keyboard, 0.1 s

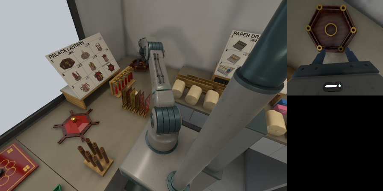R -1 641 1089, -4 96 29, 99 0 14, 66. Base. Camera 1525, 1 70 72, 100 -1 0

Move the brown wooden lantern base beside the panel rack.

> a3 f2 w11 i2 z3
